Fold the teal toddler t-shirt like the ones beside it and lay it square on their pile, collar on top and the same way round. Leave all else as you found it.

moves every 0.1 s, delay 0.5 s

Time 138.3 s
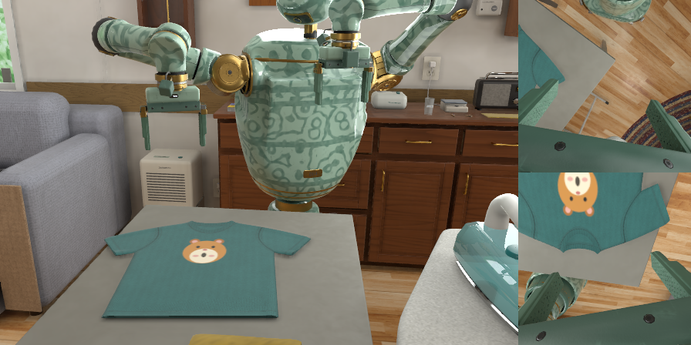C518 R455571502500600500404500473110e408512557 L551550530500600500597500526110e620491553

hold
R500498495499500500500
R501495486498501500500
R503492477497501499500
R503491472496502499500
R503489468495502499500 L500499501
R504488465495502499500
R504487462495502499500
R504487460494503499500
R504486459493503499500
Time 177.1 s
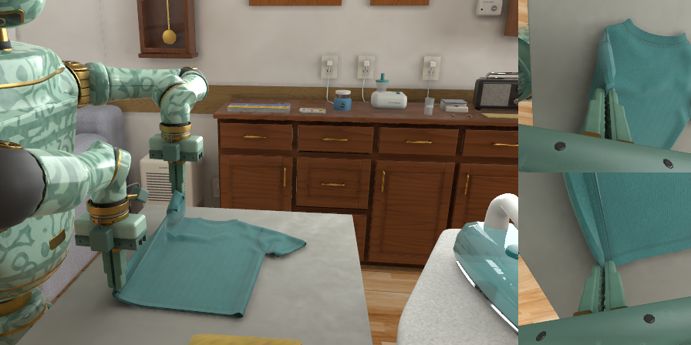C518 R437615433501600500599499483004e433542362 L456596499498600500598502483003e454544572

R501502499500501500500 L512513498500500502500
R500503499 L511515498500500502500
R500503500 L510517498500501502500
R501503500 L510519498500500502500
R501503500 L509519498501500502500
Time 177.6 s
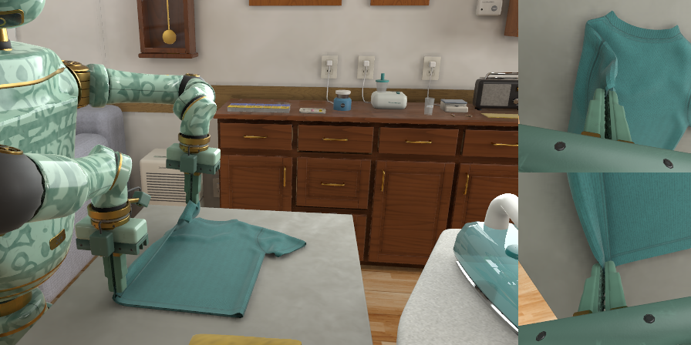C518 R438616432500600500598500481004e432543362 L464602498492600502598508480003e455548569

R501503499 L508519499
R501502499 L507518499500500501500
R500501500 L505514499
R500501500 L503509499500500501500
L502504500
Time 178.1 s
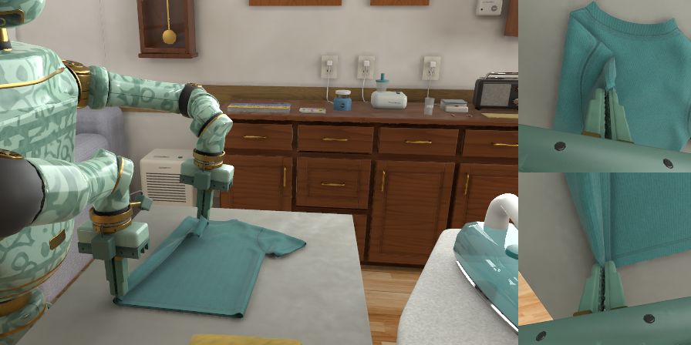C518 R438618432500600500598500480004e432544361 L470612496488599502597512480003e456554566

hold
hold
hold
hold
R501500500500500500510 L500499500500500499510
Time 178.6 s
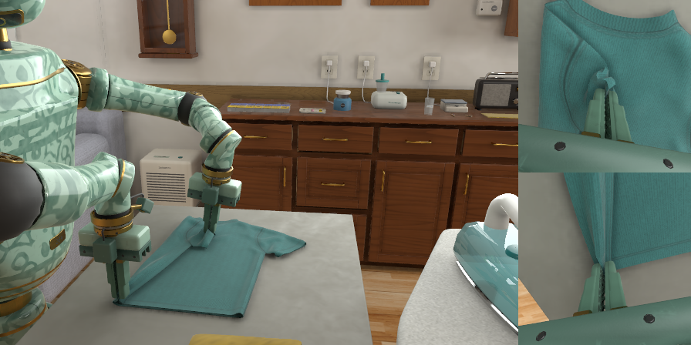C518 R439619431500600500598500480004e432545361 L473619496486599502597514480003e456560563

R502500500500500500512 L501499500500500499513
R503500499 L502500499499500498500
R504500499500500500514 L504500499499500497513
R505500499 L504500499499500496500
R506500499500500500512 L505499499499500495512
R506500498 L505500499500500496500
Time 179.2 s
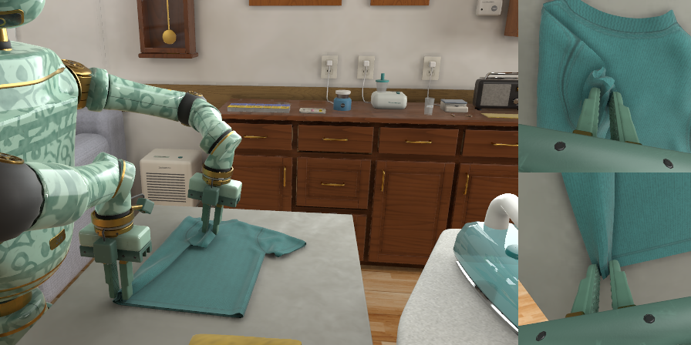C518 R439619431500600500598500480016e432545361 L473619496487599502597514480017e456560563

R506500498500500500504 L505500499500500496505
R505500499 L504500499
R504500500 L502499500499500498500
R502499500 L502499500
R501498500 L502498500
